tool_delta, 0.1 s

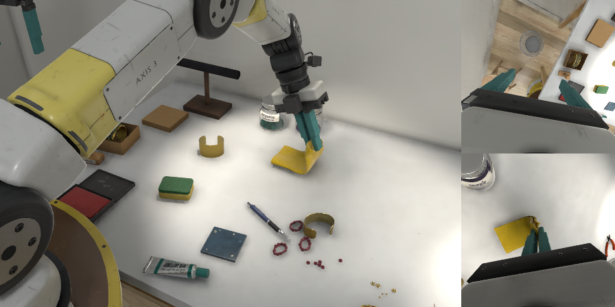R 189 576 833, 33 92 -21, 77 -39 -50, 7. L -488 379 953, 0 100 0, 95 0 -32, 110. Camera 1402, 0 58 81, 100 0 0

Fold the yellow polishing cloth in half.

R500496498496500500498 L500500500
